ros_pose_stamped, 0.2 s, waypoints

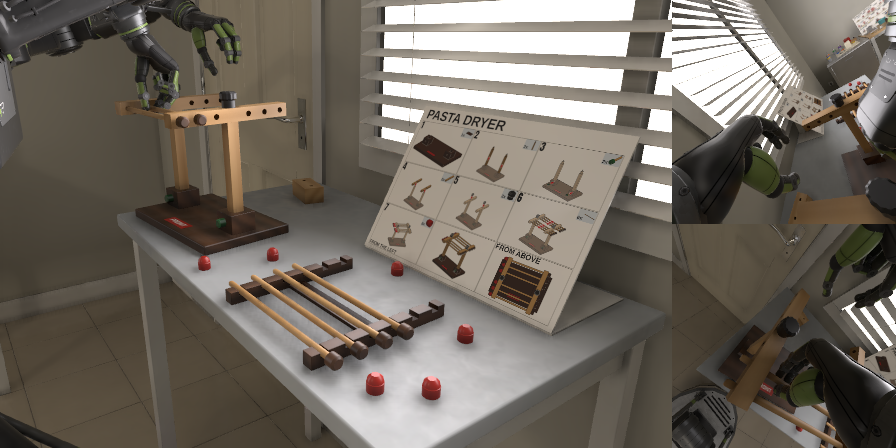R 339 166 259, -22 -14 -97, 92 31 -26, 7, tips 14 36 125, 21 58 126, 3 59 125, -10 40 66, -22 39 60. L 501 222 337, 24 -35 -91, -52 75 -42, 46, tips 15 -16 124, 23 -77 125, 6 -77 125, -10 -40 66, -21 -39 59. Base. Camera 257 -1054 401, 35 88 -33, 93 -37 0
right_pose: {position: {x: 0.3393, y: 0.1659, z: 0.2595}, orientation: {x: -0.574, y: -0.808, z: 0.121, w: 0.052}}
right_gripper: {position: 0.0070}
right_thumb: {thumb_x: 0.0138, thumb_y: 0.0364, thumb_z: 0.1254}
right_index: {index_x: 0.0209, index_y: 0.0582, index_z: 0.1256}
right_middle: {middle_x: 0.0034, middle_y: 0.0586, middle_z: 0.1247}
right_ring: {ring_x: -0.0097, ring_y: 0.0400, ring_z: 0.0658}
right_little: {little_x: -0.0216, little_y: 0.0389, little_z: 0.0597}
left_pose: {position: {x: 0.5014, y: 0.2219, z: 0.3365}, orientation: {x: -0.290, y: 0.932, z: -0.205, w: 0.063}}
left_gripper: {position: 0.0460}
left_thumb: {thumb_x: 0.0152, thumb_y: -0.0164, thumb_z: 0.1243}
left_index: {index_x: 0.0235, index_y: -0.0774, index_z: 0.1253}
left_middle: {middle_x: 0.0060, middle_y: -0.0774, middle_z: 0.1253}
left_ring: {ring_x: -0.0098, ring_y: -0.0399, ring_z: 0.0660}
left_little: {little_x: -0.0214, little_y: -0.0394, little_z: 0.0592}
base: {forward: 0.0000, left: 0.0000, turn_left: 0.000}

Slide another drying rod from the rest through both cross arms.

right_pose: {position: {x: 0.3392, y: 0.1669, z: 0.2604}, orientation: {x: -0.574, y: -0.808, z: 0.121, w: 0.052}}
right_gripper: {position: 0.0113}
right_thumb: {thumb_x: 0.0138, thumb_y: 0.0340, thumb_z: 0.1254}
right_index: {index_x: 0.0204, index_y: 0.0618, index_z: 0.1257}
right_middle: {middle_x: 0.0034, middle_y: 0.0621, middle_z: 0.1248}
right_little: {little_x: -0.0211, little_y: 0.0391, little_z: 0.0597}
left_pose: {position: {x: 0.5013, y: 0.2218, z: 0.3366}, orientation: {x: -0.290, y: 0.933, z: -0.205, w: 0.064}}
left_gripper: {position: 0.0462}
left_thumb: {thumb_x: 0.0152, thumb_y: -0.0169, thumb_z: 0.1243}
left_index: {index_x: 0.0235, index_y: -0.0776, index_z: 0.1253}
left_middle: {middle_x: 0.0060, middle_y: -0.0768, middle_z: 0.1252}
left_ring: {ring_x: -0.0098, ring_y: -0.0398, ring_z: 0.0660}
left_little: {little_x: -0.0209, little_y: -0.0395, little_z: 0.0584}
base: {forward: 0.0001, left: -0.0001, turn_left: 0.000}
